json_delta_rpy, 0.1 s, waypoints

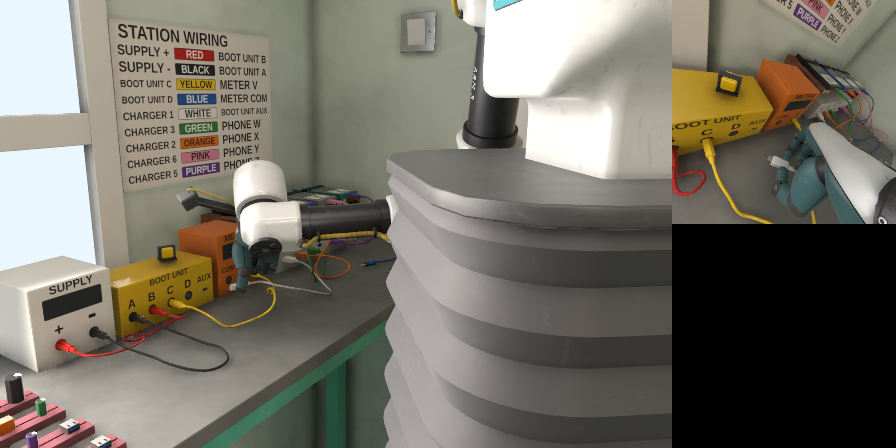R 320 -466 40, 13 -5 -99, -2 -100 5, 1, tips 19 35 105, 18 57 109, 7 45 63, -10 43 56, -22 42 50. Base. Camera 243 431 361, -9 -97 -23, -100 9 0

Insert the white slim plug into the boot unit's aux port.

{"arm": {"position": {"x": 1.7, "y": -1.0, "z": -1.8}, "rotation": {"roll": -2.3, "pitch": -4.2, "yaw": -6.8}, "grip": 0.00, "thumb": {"thumb_x": 0.1, "thumb_y": 2.5, "thumb_z": -2.0}, "index": {"index_x": 1.0, "index_y": -5.2, "index_z": -2.5}, "middle": {"middle_x": 0.0, "middle_y": -0.8, "middle_z": 1.6}, "ring": {"ring_x": -0.1, "ring_y": 0.3, "ring_z": 0.3}, "little": {"little_x": 0.5, "little_y": -0.5, "little_z": 0.4}}, "base": {"forward": -0.1, "left": 0.0, "turn_left": 0.0}}
